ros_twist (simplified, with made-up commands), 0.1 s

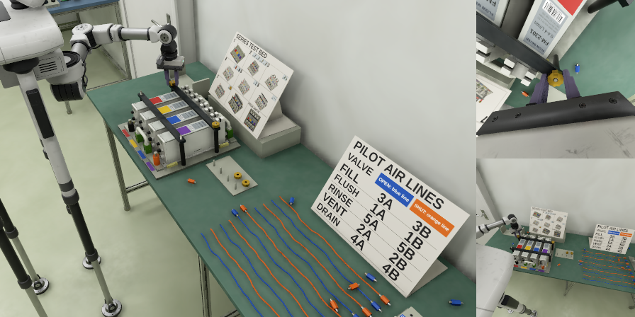R 683 95 151, 0 0 -100, -77 63 0, 29. Base. Camera 53 -1466 1082, 41 65 -64, 85 -53 1

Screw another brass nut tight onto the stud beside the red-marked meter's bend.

twist: {linear: {x: 0.000, y: 0.000, z: 0.000}, angular: {x: 0.00, y: 0.00, z: -2.15}}
gripper: {position: 0.000}
cmd_vel: {linear: {x: 0.000, y: 0.000}, angular: {z: 0.00}}
